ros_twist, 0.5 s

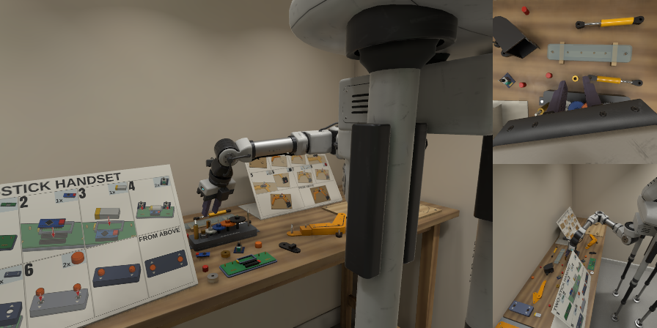R 734 146 82, 44 12 -89, 26 -97 0, 30. Base. Camera -88 438 379, 87 -46 -17, -47 -88 -3

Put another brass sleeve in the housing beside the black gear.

twist: {linear: {x: 0.026, y: 0.007, z: -0.055}, angular: {x: 0.00, y: 0.00, z: 0.00}}
gripper: {position: 0.030}
cmd_vel: {linear: {x: 0.000, y: 0.000}, angular: {z: 0.000}}
